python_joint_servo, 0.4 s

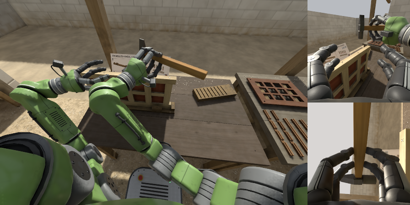R joints -60 10 57 73 53 109 1, 504 42 1167, 85 -52 4, -1 -8 -100, 19, tips 19 -15 146, 18 20 146, -18 16 145, -18 -16 146. L joints 48 -14 68 84 143 -123 92, 454 251 1118, 56 -83 0, -83 -56 2, 95, tips 18 55 147, 18 -55 147, -18 -55 147, -18 55 147. Torso joints 563. Base. Head 6 53. Camera 106 11 1402, 60 6 -80, 10 -99 0
right.servo_j([-1.053, 0.170, 0.987, 1.280, 0.917, 1.894, 0.024])
right.gripper.move(0.019)
right.move_thumb(0.019, -0.015, 0.146)
right.move_index(0.018, 0.020, 0.146)
right.move_middle(-0.018, 0.016, 0.145)
right.move_ring(-0.018, -0.016, 0.146)
left.servo_j([0.841, -0.249, 1.188, 1.466, 2.502, -2.150, 1.610])
left.gripper.move(0.095)
left.move_thumb(0.018, 0.055, 0.147)
left.move_index(0.018, -0.055, 0.147)
left.move_middle(-0.018, -0.055, 0.147)
left.move_ring(-0.018, 0.055, 0.147)
torso.move(0.563)
base.move(0.000, 0.000, 0.000)
head.move(0.101, 0.920)

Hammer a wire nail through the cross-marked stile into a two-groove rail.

right.servo_j([-1.058, 0.169, 0.970, 1.288, 0.910, 1.894, 0.033])
right.gripper.move(0.004)
right.move_thumb(0.019, 0.016, 0.129)
right.move_index(0.018, -0.025, 0.119)
right.move_middle(-0.018, -0.025, 0.119)
right.move_ring(-0.018, 0.028, 0.115)
left.servo_j([0.847, -0.248, 1.187, 1.465, 2.510, -2.154, 1.611])
left.move_thumb(0.018, 0.056, 0.147)
